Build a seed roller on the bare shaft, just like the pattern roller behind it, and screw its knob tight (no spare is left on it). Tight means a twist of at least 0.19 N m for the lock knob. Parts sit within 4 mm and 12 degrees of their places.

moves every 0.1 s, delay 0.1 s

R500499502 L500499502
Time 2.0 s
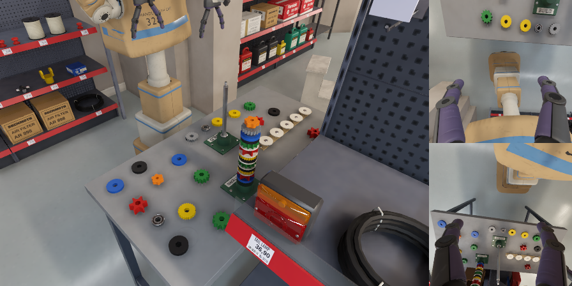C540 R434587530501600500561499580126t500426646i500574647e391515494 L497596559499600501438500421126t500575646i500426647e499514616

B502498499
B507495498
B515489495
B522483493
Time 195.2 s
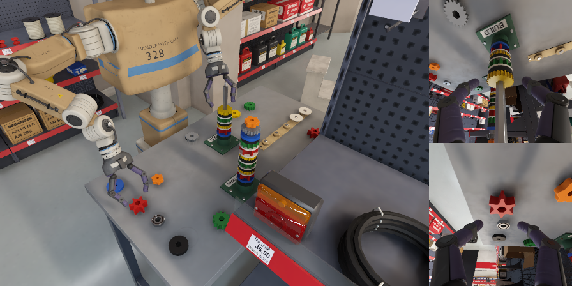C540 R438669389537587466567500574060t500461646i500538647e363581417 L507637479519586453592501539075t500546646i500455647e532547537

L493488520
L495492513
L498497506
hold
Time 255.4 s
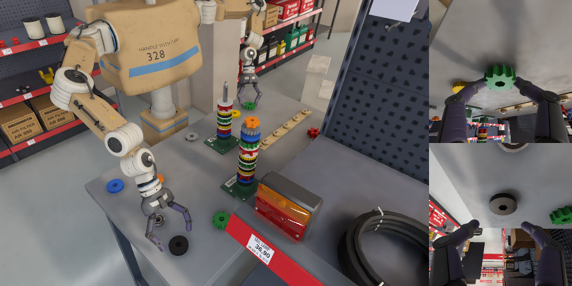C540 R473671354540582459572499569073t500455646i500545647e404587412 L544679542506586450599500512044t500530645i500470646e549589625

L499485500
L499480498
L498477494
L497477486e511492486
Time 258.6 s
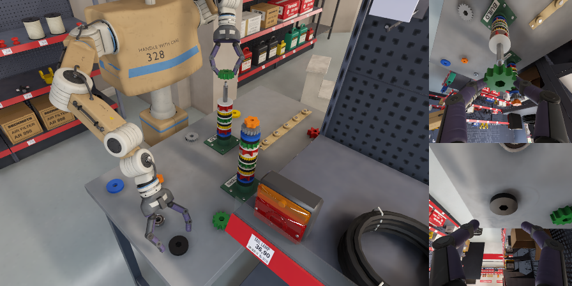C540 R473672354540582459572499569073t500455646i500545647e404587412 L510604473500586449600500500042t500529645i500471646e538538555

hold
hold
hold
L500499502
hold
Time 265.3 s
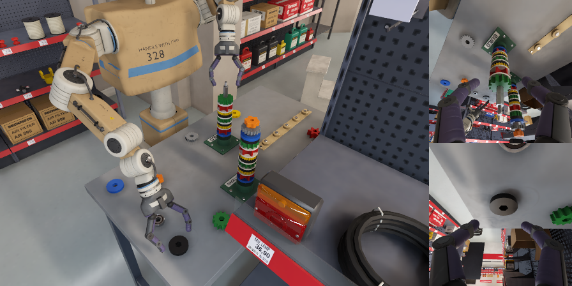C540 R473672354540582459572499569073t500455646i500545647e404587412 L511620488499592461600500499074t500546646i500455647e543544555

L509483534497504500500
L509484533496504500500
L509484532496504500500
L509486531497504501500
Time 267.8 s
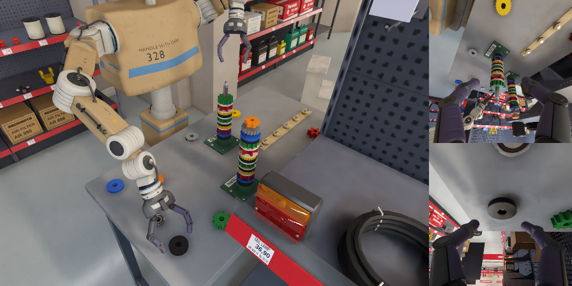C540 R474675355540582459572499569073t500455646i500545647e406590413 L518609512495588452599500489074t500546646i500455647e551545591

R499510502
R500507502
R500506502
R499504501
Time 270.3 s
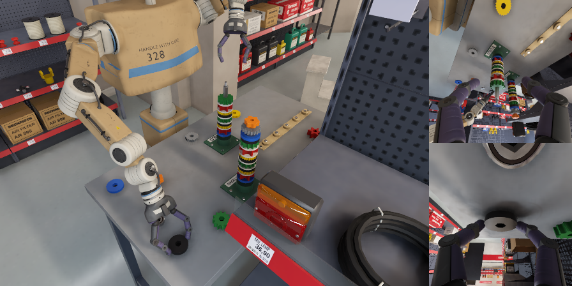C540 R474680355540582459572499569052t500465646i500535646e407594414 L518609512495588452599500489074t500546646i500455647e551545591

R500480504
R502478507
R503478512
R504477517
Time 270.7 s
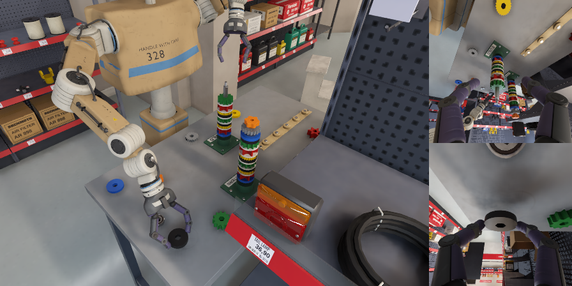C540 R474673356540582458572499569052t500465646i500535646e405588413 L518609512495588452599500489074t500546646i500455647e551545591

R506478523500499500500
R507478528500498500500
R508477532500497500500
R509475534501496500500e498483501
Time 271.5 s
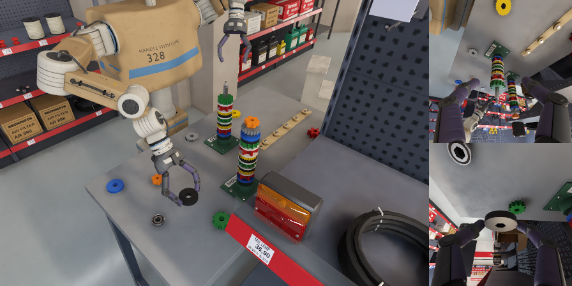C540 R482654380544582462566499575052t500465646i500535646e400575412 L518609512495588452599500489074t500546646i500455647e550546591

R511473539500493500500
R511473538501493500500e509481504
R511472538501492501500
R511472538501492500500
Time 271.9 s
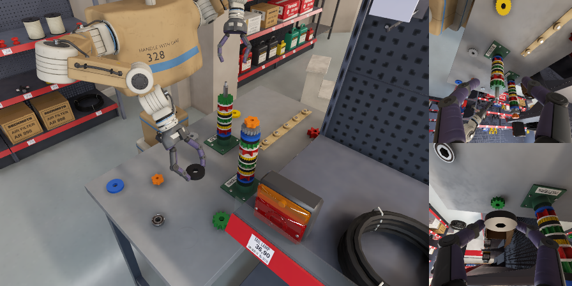C540 R486643395548581467558499582052t500465646i500535646e401569413 L518609512495588452599500489074t500546646i500455647e551546591

R510474538500492500500
R510473537500493500500
R510473537500493501500
R510474536500492501500
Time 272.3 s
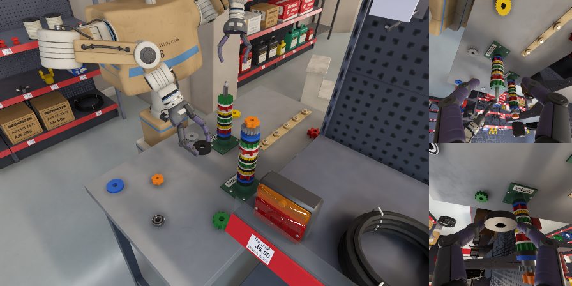C540 R491633411551581472549500587052t500465646i500535646e405561416 L518609512495588452599500489074t500546646i500455647e551545591

R511473537500492500500e513480512
R511473537501493500500
R511473538501493500500
R510474537500493500500
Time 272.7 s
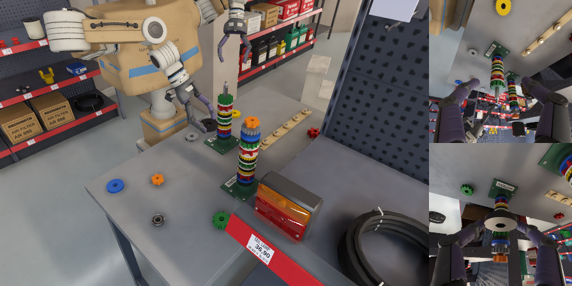C540 R496622426553582478539499592052t500465646i500535646e410553420 L518609512495588452599500489074t500546646i500455647e551545591

R509474537500493500500
R509473537500494500500
R510474538501494500500
R510476539500495500500
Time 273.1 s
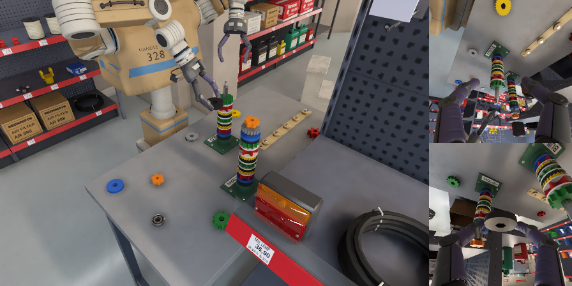C540 R500612441555582482531500595052t500465646i500535646e416546426 L518609512495588452599500489074t500546646i500455647e551545591

R510480540500496500500e518483523
R510485539500497500500
R509491535
R508495533
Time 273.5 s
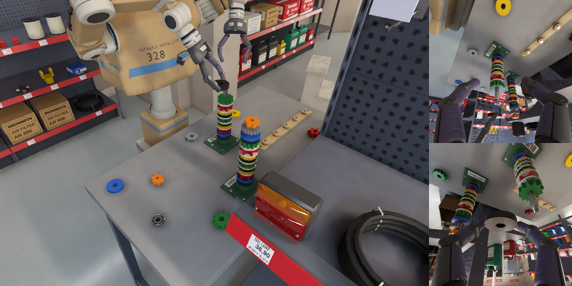C540 R505605457556582485526500597052t500465646i500535646e423539436 L518609512495588452599500489074t500546646i500455647e551545591

R507498529
R507499527
R505501522
R503503518
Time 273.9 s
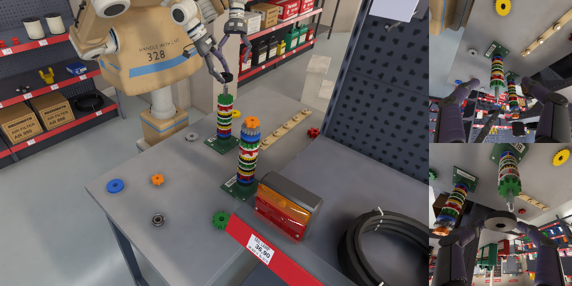C540 R509604469556582485526500597052t500465646i500535646e430537444 L518609512495588452599500489074t500546646i500455647e551545591

R501505510
R500507505
hold
R498501500
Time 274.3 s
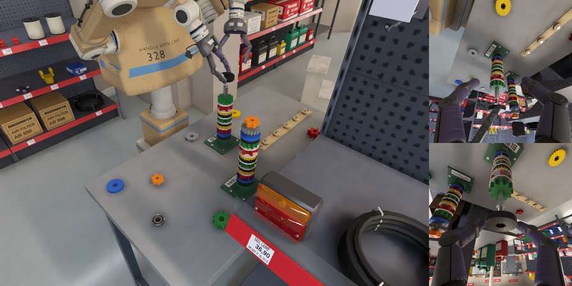C540 R510607473556582485526500597052t500465646i500535646e434537447 L518609512495588452599500489074t500546646i500455647e551545591

hold
hold
hold
R498499500
R498499499
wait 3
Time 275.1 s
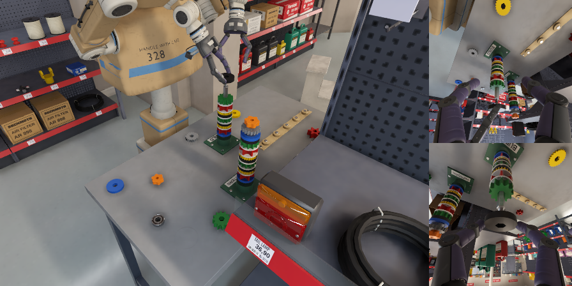C540 R510607473556582485526500597052t500465646i500535646e434538447 L518609512495588452599500489074t500546646i500455647e551545591

R498500500
R497502500
R497504501500501500500
R498504500
R498504500
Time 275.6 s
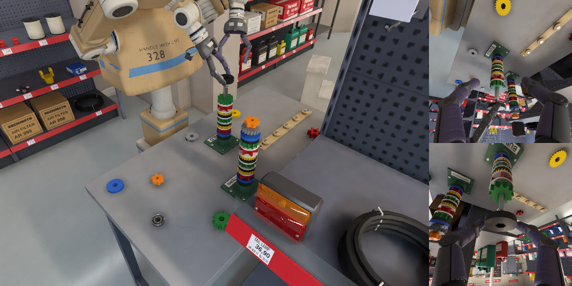C540 R510609473556582485526500596052t500465646i500535646e434538447 L518609512495588452599500489074t500546646i500455647e551545591

R498504500
R498505501
R498505500e501501499
R498504500
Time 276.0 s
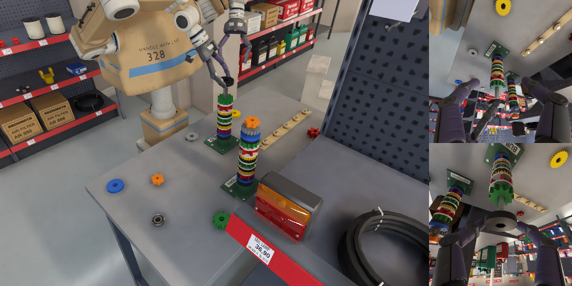C540 R510611473556582485527500596052t500465646i500535646e435539447 L518609512495588452599500489074t500546646i500455647e551545591

R498504500
R498505501
R498505500
R498504500
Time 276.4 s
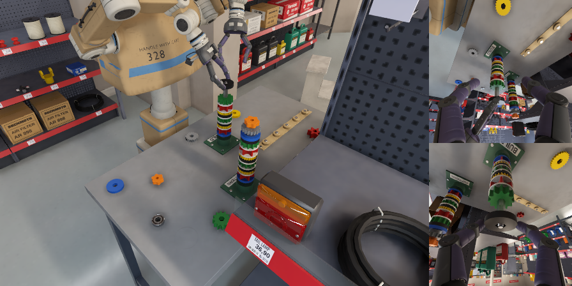C540 R510614473556582485527500596052t500465646i500535646e436540447 L518609512495588452599500489074t500546646i500455647e551545591

R498504500
R498504500
R498504500
R498503501
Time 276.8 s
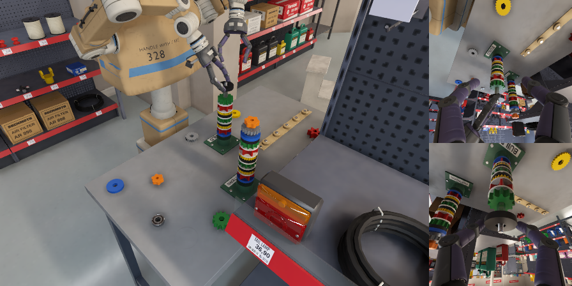C540 R510616473556582485527500596052t500465646i500535646e437541446 L518609512495588452599500489074t500546646i500455647e551545591

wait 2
R498499500
hold
R498503500
R498512500
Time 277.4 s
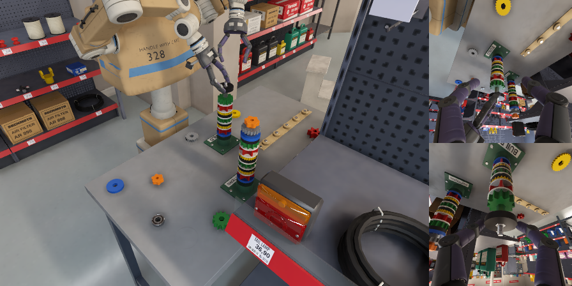C540 R510617473556582485527500596052t500465646i500534646e437542446 L518609512495588452599500489074t500546646i500455647e551545591

R498518500
R498519499
R498513500
R498506500
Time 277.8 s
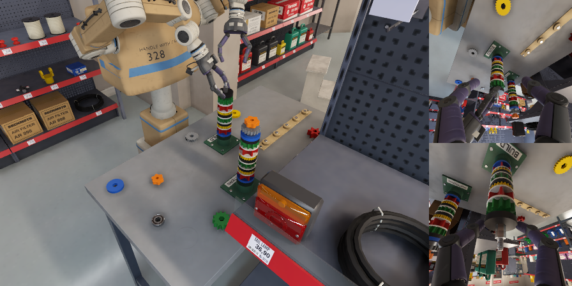C540 R510623473556582485527500596052t500465646i500535646e440545445 L518609512495588452599500489074t500546646i500455647e551545591

hold
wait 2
R498500500t500505499i500493499
Rt500499500i500499500
Rt500498500i500502500
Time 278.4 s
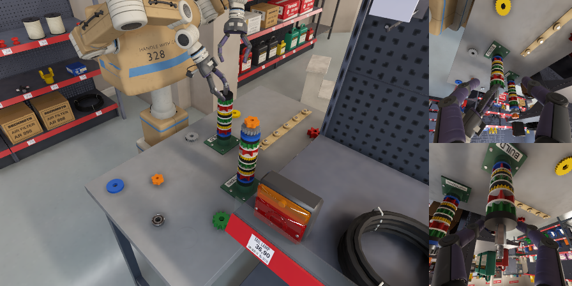C540 R510625473556582485527500596053t500465646i500535646e441546445 L518609512495588452599500489074t500546646i500455647e551545591

Rt500496500i500504500
Rt500490500i500510500
Ri500510500
Rt500494500i500506500
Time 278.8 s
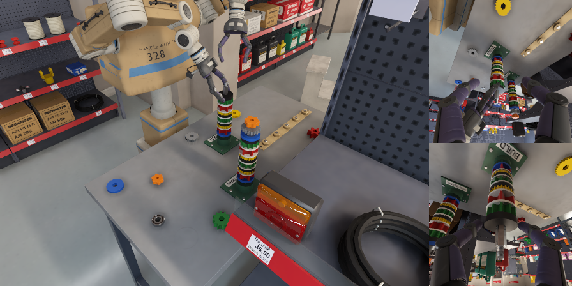C540 R510625473556582485527500596067t500458646i500541647e441547445 L518609512495588452599500489074t500546646i500455647e551545591

hold
R496497501
R492495502
R487492503
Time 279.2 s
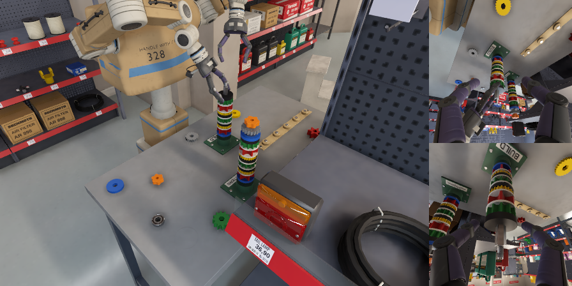C540 R509625473556582485527500596074t500454646i500545647e440546445 L518609512495588452599500489074t500546646i500455647e551545591

R483489504
R479487505
R476486505
R476486506e487485501
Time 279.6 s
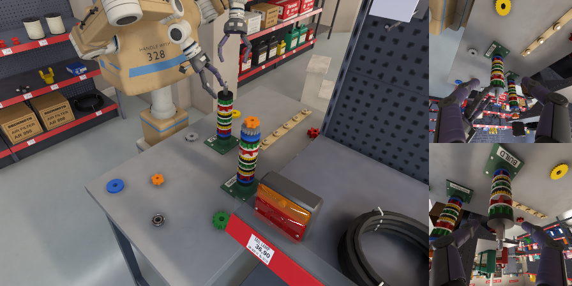C540 R502621475556582485527500596074t500454646i500545647e437543445 L518609512495588452599500489074t500546646i500455647e551545591

R478486505
R483489505
R491495502
hold
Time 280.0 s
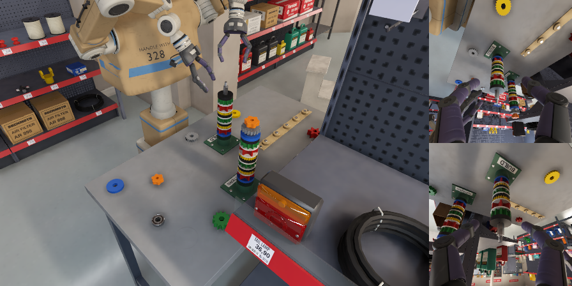C540 R495616477556582485527500596074t500454646i500545647e433537446 L518609512495588452599500489074t500546646i500455647e551545591

R498499500
hold
hold
hold
R495503495t500499500i500501500
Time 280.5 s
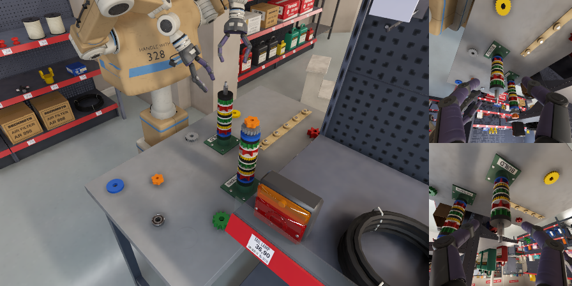C540 R495616477556582485527500596074t500454646i500545647e432537446 L518609512495588452599500489074t500546646i500455647e551545591

R492507489
R488510483
R485513478
R481517473
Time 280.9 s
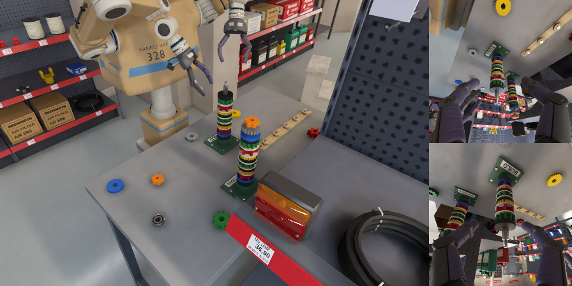C540 R492619473556582485527500596075t500453646i500546647e431539442 L518609512495588452599500489074t500546646i500455647e551545591

R479520469
R477522465
R477524463e469527465
R476525463
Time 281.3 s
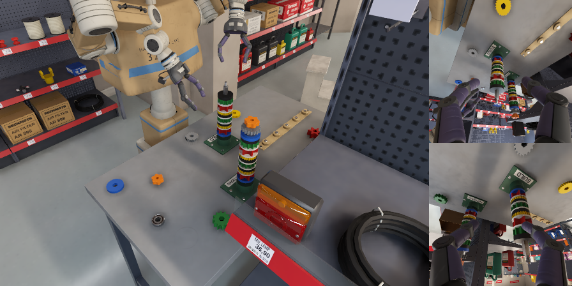C540 R485627460556582485526499596075t500453646i500546647e423547429 L518609512495588452599500489074t500546646i500455647e551545591

R475524464500501500500
R475524463500503500500
R475524463500504500500
R475524463499505499500
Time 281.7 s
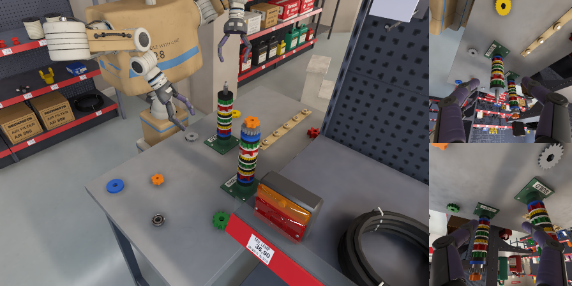C540 R475638445556582485528499596075t500453646i500546647e407560417 L518609512495588452599500489074t500546646i500455647e551546591

R474523465499506499500
R470522468499507499500e453526495
R466520472499508499500
R462518478500507499500
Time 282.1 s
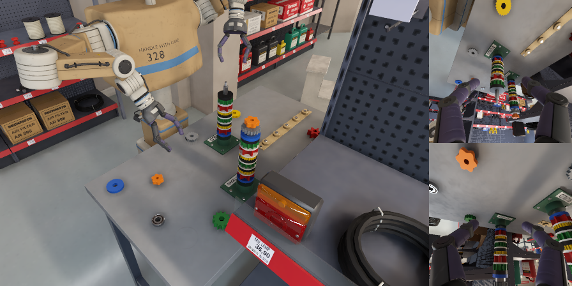C540 R464648430555581480535499594075t500453646i500546647e387573412 L518609512495588452599500489074t500546646i500455647e551546591

R458517482500507500500
R455515485499508500500
R454514487499508499500
R454513488499507499500
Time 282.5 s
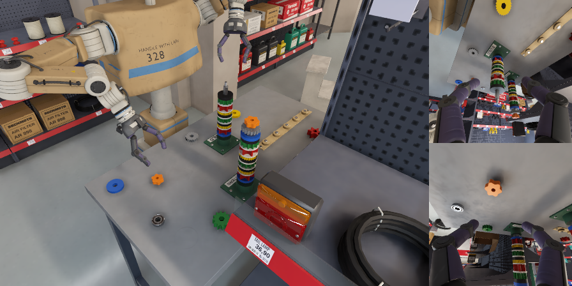C540 R448656421553581474545500589076t500453646i500546647e364582416 L518609512495588452599500489074t500546646i500455647e551546591

R453513489500507499500
R455513490500506499500
R456513489499506499500
R460512490499505500500e465504540
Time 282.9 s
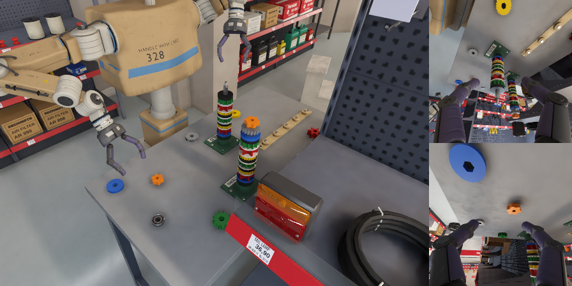C540 R429662416551580469554499584076t500453646i500546647e340586431 L518609512495588452599500489074t500546646i500455647e551546591

R466512492500503500500
R473512494500502500500
R479514496
R488513499
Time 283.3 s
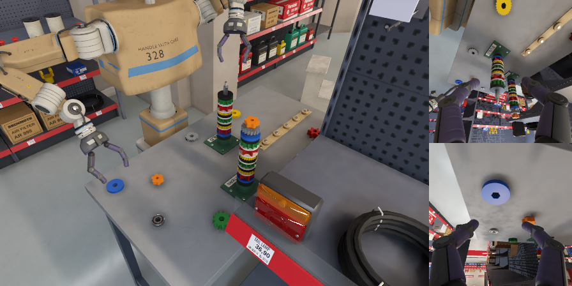C540 R416666412550580466558499582076t500453646i500546647e329588446 L518609512495588452599500489074t500546646i500455647e551545590

R496511500
R500506501
hold
hold
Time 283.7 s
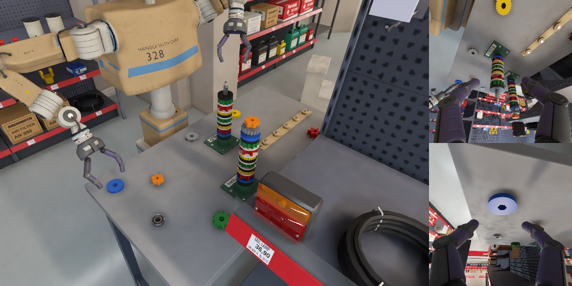C540 R411672411549580465558499581076t500453646i500546647e328588447 L518609511495588452599500489074t500546646i500455647e551545590

hold
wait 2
R501498502
R502498503
hold
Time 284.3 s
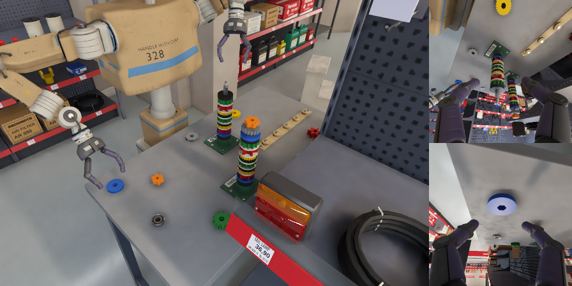C540 R411672411549580465558500581076t500453646i500546647e328588447 L518609511495588452599500489074t500546646i500455647e551545590

hold
hold
R500503501e503497494
R500507501
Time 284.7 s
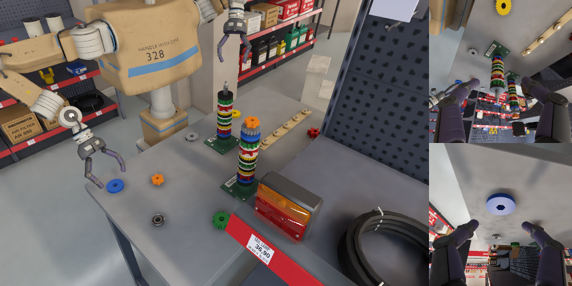C540 R412672412549580465558499581076t500453646i500546647e328588446 L518609511495588452599500489074t500546646i500455647e551545590

R500511501e508496487
R500513501
R501513501e511499485
R500511501
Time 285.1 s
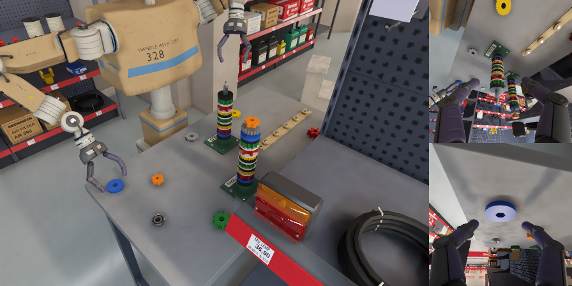C540 R412678411549580465558499581076t500453646i500546647e331587442 L518609511495588452599500489074t500546646i500455647e551545590

R500509502
R499508502e508499490
R500505501
R500503501
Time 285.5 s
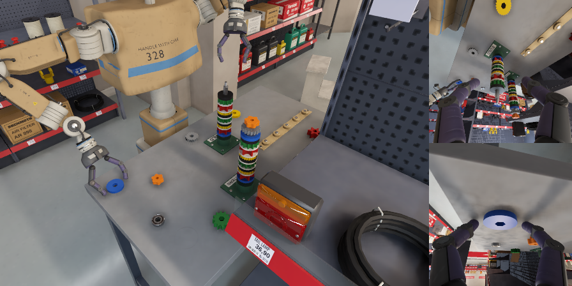C540 R412682411549580465558499581076t500453646i500546647e334587437 L518609511495588452599500489074t500546646i500455647e551545590

hold
R499502501500500500500
Rt500501500
hold
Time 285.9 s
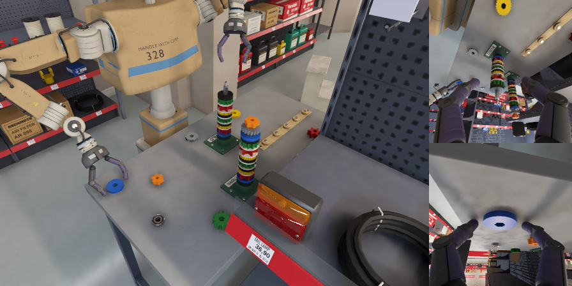C540 R412682411550579465558500581076t500453646i500546646e335587436 L518609512495588452599500489074t500546646i500455647e551545590

hold
Rt500512500i500488500
hold
Ri500487500
Rt500512500i500488500
Rt500503500i500496500
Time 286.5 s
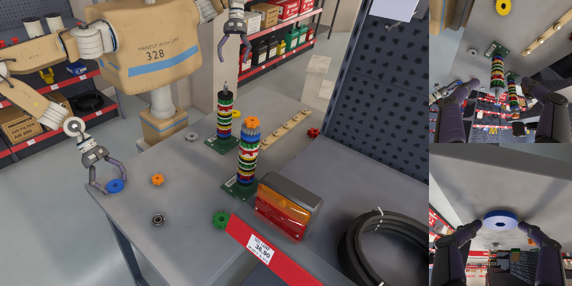C540 R412682411549579464558500581060t500460646i500538646e335587436 L518609512495588452599500489074t500546646i500455647e551545590

Rt500506499i500492499
Rt500509498i500487498
hold
Rt500510499i500486498
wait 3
R499501501
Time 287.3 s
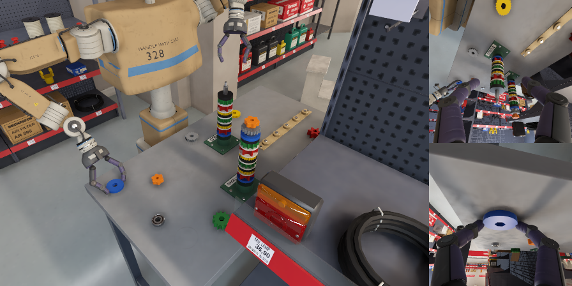C540 R412682411550579464558500581054t500463646i500535646e335587436 L518609512495588452599500489074t500546646i500455647e551545590

R499499501
R499498501
R499496501e500496499
R499494501
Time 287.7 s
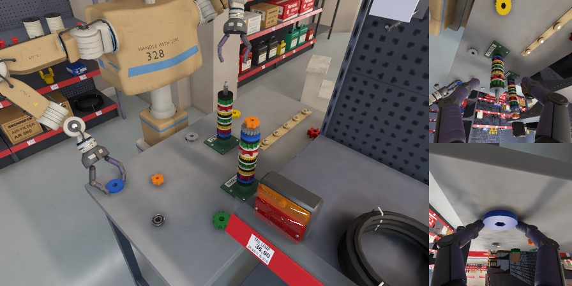C540 R412682411549580465558500581054t500464646i500535646e335587437 L518609511495588452599500489074t500546646i500455647e551545590

R500492501
R500491501
R500490502e497496502
R500490502
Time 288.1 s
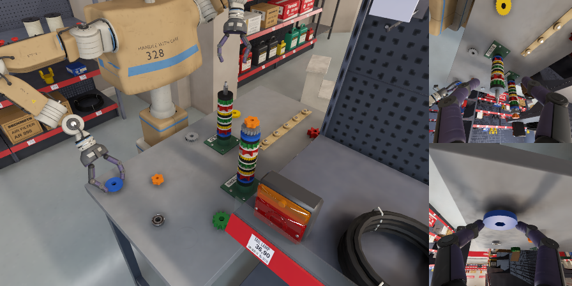C540 R412679411549580465558500581054t500464646i500534646e334585438 L518609511495588452599500489074t500546646i500455647e551545590

R500494502
hold
hold
hold
R500492501
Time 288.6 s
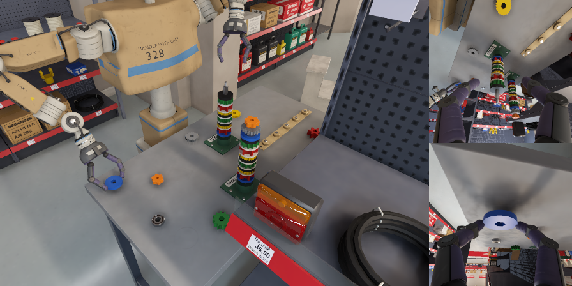C540 R412677411549580465558500581054t500464646i500534646e333584439 L518609511495588452599500489074t500546646i500455647e551545590

R500486501
R504482502
R510482502
R518484501
